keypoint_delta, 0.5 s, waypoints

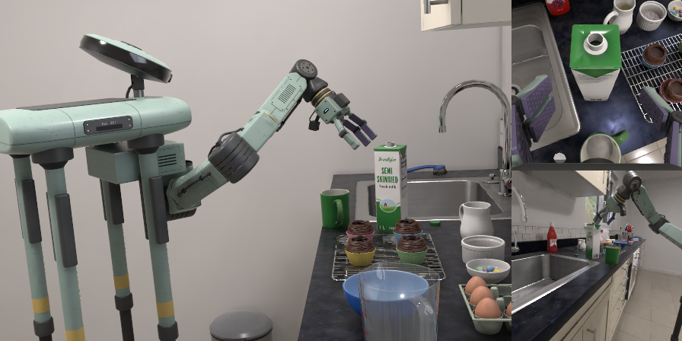R 266 251 1652, 59 73 -33, -49 0 -87, 97. Camera 485, -1 18 98, 100 7 0

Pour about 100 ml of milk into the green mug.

R519523490496499493504499506
